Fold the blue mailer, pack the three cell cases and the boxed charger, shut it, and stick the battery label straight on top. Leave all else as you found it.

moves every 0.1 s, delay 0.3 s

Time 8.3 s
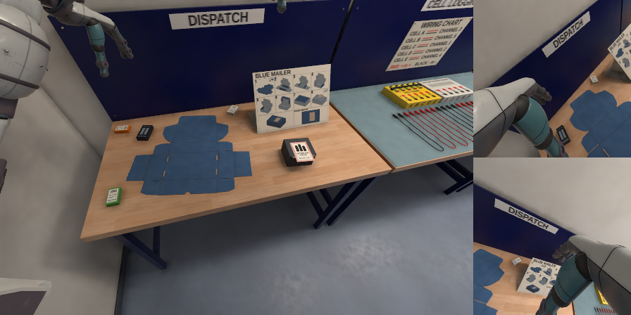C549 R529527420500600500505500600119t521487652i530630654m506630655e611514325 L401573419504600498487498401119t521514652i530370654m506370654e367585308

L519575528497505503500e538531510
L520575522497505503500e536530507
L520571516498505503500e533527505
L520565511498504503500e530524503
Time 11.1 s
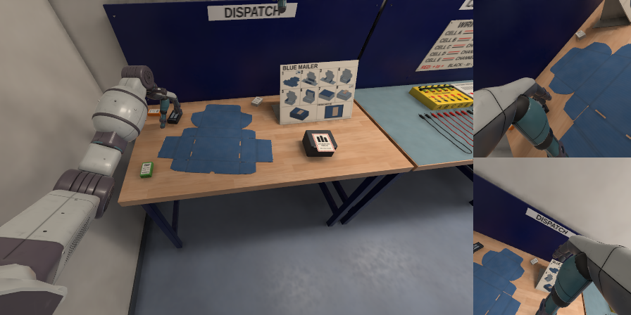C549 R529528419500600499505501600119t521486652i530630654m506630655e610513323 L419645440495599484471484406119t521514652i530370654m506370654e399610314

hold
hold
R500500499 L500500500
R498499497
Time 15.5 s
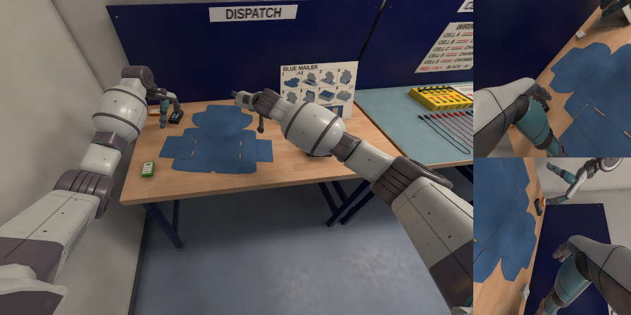C549 R515632446531566568415487551119t521486652i530630654m506630654e600602316 L419644441495599485471484406119t521514652i530370654m506370654e400611316

R531508491479523515500
R526507489481521513500
R521504489483518511500
R518503489485516510500
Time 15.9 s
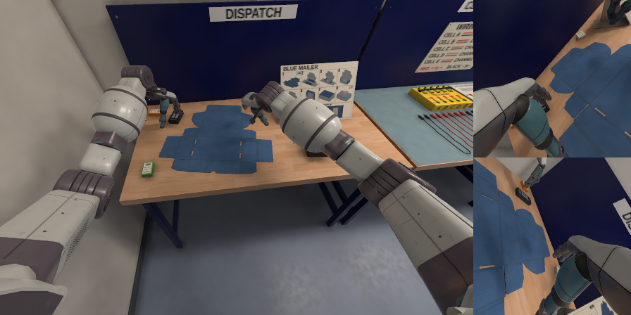C549 R526642442525592529444490582119t521486652i530630654m506630654e598603316 L419644441495599485471484406119t521514652i530370654m506370654e400611316

R515501490487514508500
R513501491488512507500
R510500492490510506500
R507499494493508504500
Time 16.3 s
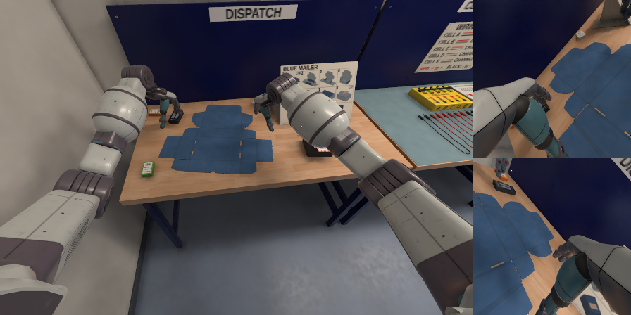C549 R534644436513599501468503595119t521486652i530630654m506630654e598604316 L419644441495599485471484406119t521514652i530370654m506370654e400611316

R505500495495505503500
R503500497496503502500
hold
hold
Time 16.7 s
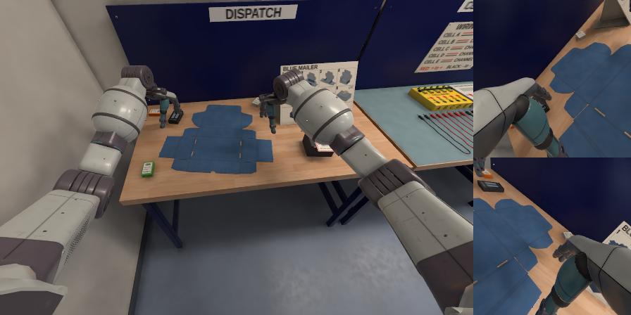C549 R537644432505599488479513597119t521486652i530630654m506630654e598603316 L419644441495599485471484406119t521514652i530370654m506370654e400611316

hold
hold
Li498500500m500512500
Li495500500m500542491
Li493500499m501567464
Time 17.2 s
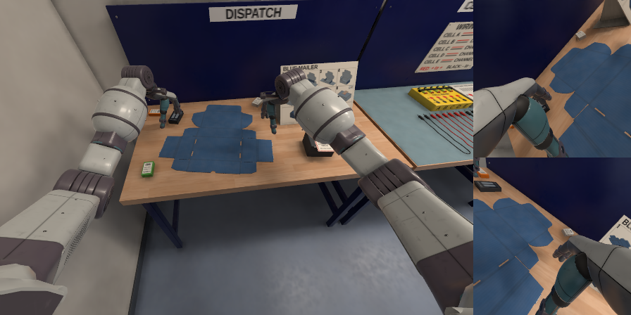C549 R538644431503599484481516597119t521486652i530630654m506630654e598603316 L419644441495599485471484406119t521514652i530370654m506370654e400611316

Li494500499m502560445
Lm501532454
Lm500509474
Lm501503491
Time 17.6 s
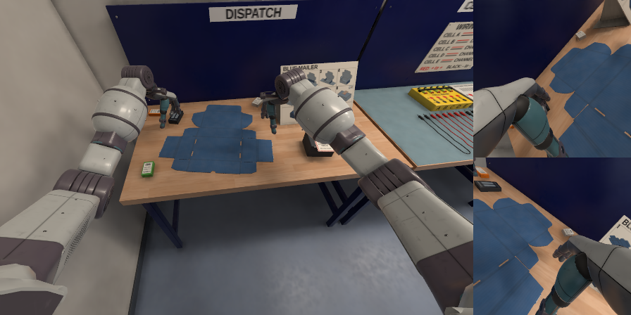C549 R538644431503599484481516597119t521486652i530630654m506630654e598603316 L419644441495599485471484406090t521514652i524371653m507436621e400611316

Lm501501495
Lm501500497
Ri498500500m500488500
Ri495500500m500459491
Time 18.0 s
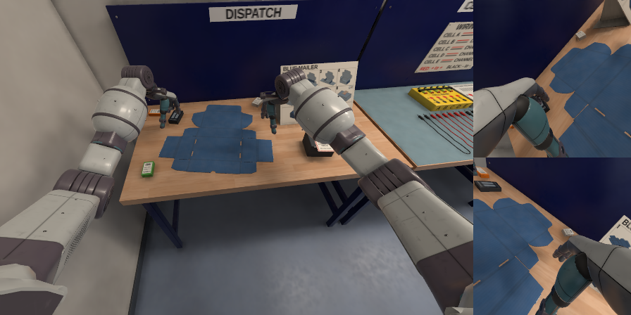C549 R538644431503599484481516597119t521486652i530630654m506630654e598603316 L419644441495599485471484406085t521514652i522371653m508446595e400611316

Ri493500499m501434465
Ri494500499m502441445
Rm500469453
Rm500491475
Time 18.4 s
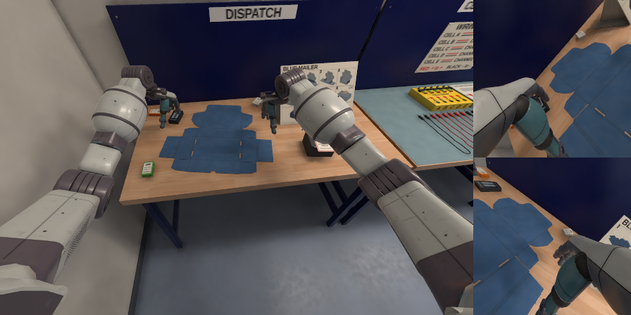C549 R538644431503599484481516597102t521486652i525629653m508588644e598603316 L419644441495599485471484406085t521514652i522371653m509446593e400611316

Rm501497489
hold
hold
hold
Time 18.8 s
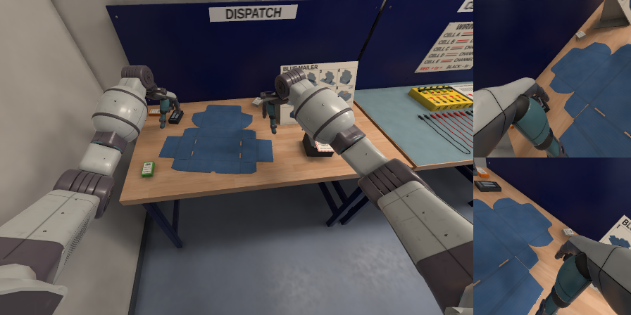C549 R538644431503599484481516597086t522486652i522629653m508556596e598603316 L419644441495599485471484406085t521514652i522371653m509446593e400611316

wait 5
Ri500498501 L500501500i500502501
R500504500t500503501i500489502e502499500 L501505500t500496501i499511502
R500509501t500507501i500486502 L501510499t500493501i500514502
R500512501t500510501i500485501 L501512499t500490501i500515501
R499512501t500511501i500489500 L500512500t500490501i500511500
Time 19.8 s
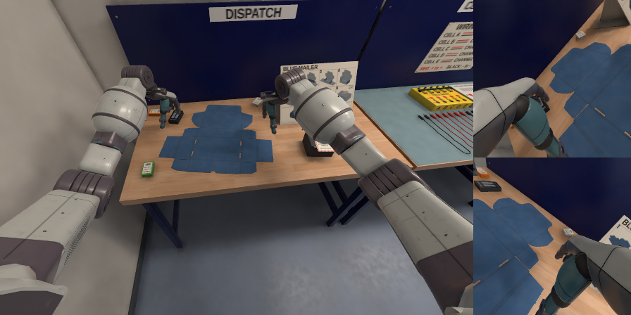C549 R538644431503599484481516597085t522486652i522629653m508554593e598603316 L419645441495599485471484406085t521514652i522371653m509446593e400611316

R499511500t499510500i499489500 L500511500t500490500i500511500
R499512500t500510500i500489495 L500512499t500489500i500511495
R499512500t500511500i501489489 L501511499t500489500i501511489
R500512501t500510499i502490484 L501511500t500491499i502510484
